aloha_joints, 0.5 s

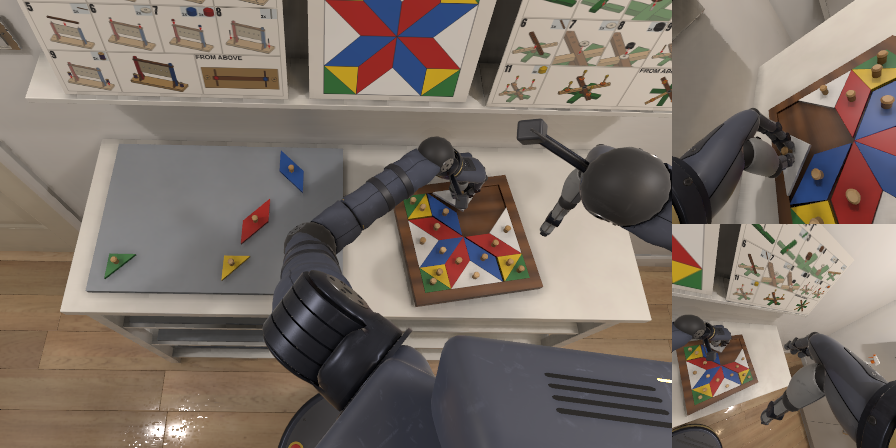R joints 116 6 -84 104 -99 98 -83, 433 86 465, 0 0 -100, 100 0 0, 96, tips 15 -12 123, 21 106 124, 4 106 125, -13 107 122, -28 104 102. L joints 24 28 -20 80 45 -60 -21, 596 248 50, 0 0 -100, -86 51 0, 6, tips 15 -35 124, 24 -54 125, 6 -59 125, -10 -40 63, -22 -39 57. Torso joints 834. Base. Camera -24 141 1057, 33 25 -91, 65 -76 3
[0.422, 0.480, -0.351, 1.396, 0.782, -1.052, -0.364, 0.06, 0.015, -0.035, 0.124, 0.024, -0.054, 0.125, 0.006, -0.059, 0.125, -0.010, -0.040, 0.063, -0.022, -0.039, 0.057, 2.025, 0.096, -1.460, 1.813, -1.735, 1.704, -1.446, 1.00, 0.015, -0.012, 0.123, 0.021, 0.106, 0.124, 0.004, 0.106, 0.125, -0.013, 0.107, 0.122, -0.028, 0.104, 0.102, 0.834, 0.000, 0.000, 0.000]

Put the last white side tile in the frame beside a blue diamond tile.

[0.414, 0.485, -0.349, 1.363, 0.808, -1.024, -0.407, 0.00, 0.015, -0.038, 0.124, 0.023, -0.054, 0.125, 0.006, -0.056, 0.125, -0.010, -0.040, 0.063, -0.021, -0.039, 0.057, 2.025, 0.095, -1.460, 1.813, -1.735, 1.705, -1.446, 1.00, 0.015, -0.012, 0.123, 0.021, 0.106, 0.124, 0.004, 0.106, 0.125, -0.013, 0.107, 0.122, -0.028, 0.104, 0.102, 0.834, 0.000, 0.000, 0.000]
